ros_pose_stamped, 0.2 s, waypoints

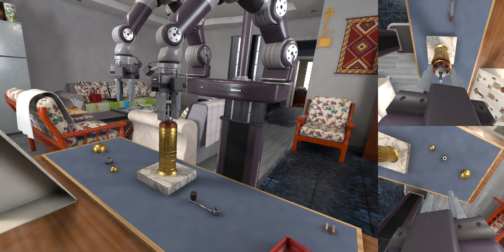R 444 -236 252, 0 0 -100, 49 -87 0, 36. L 468 12 225, 0 1 -100, 98 -18 0, 41. Base. Camera 894 413 344, -78 -58 -25, -61 79 5
right_pose: {position: {x: 0.4440, y: -0.2360, z: 0.2523}, orientation: {x: 0.968, y: 0.252, z: 0.000, w: 0.001}}
right_gripper: {position: 0.0359}
left_pose: {position: {x: 0.4675, y: 0.0123, z: 0.2253}, orientation: {x: -0.768, y: -0.641, z: -0.001, w: 0.002}}
left_gripper: {position: 0.0406}
base: {forward: 0.0000, left: 0.0000, turn_left: 0.000}

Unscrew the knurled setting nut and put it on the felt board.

right_pose: {position: {x: 0.4441, y: -0.2362, z: 0.2522}, orientation: {x: 0.968, y: 0.252, z: 0.000, w: 0.001}}
left_pose: {position: {x: 0.4673, y: 0.0123, z: 0.2250}, orientation: {x: -0.902, y: -0.432, z: -0.002, w: 0.002}}
base: {forward: 0.0000, left: -0.0001, turn_left: 0.000}
